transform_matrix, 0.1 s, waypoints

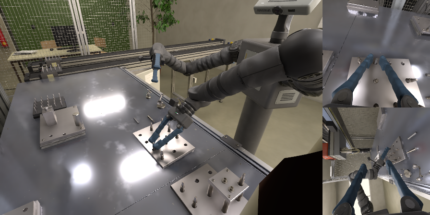R 589 -50 215, 15 96 -22, 13 -24 -96, 63. L 632 260 47, 74 28 -61, 35 -93 0, 20. Camera 676 728 484, -13 -85 -51, -99 15 0
right matrix: 0.980 0.132 0.152 0.589 -0.117 -0.241 0.964 -0.050 0.163 -0.962 -0.220 0.215; gripper: 0.063
left matrix: 0.570 0.355 0.741 0.632 0.212 -0.935 0.284 0.260 0.794 -0.005 -0.608 0.047; gripper: 0.020

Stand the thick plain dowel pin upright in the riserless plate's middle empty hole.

right matrix: 0.980 0.131 0.149 0.589 -0.113 -0.249 0.962 -0.051 0.163 -0.960 -0.229 0.215
left matrix: 0.581 0.487 0.653 0.635 0.427 -0.864 0.265 0.249 0.693 0.125 -0.710 0.077
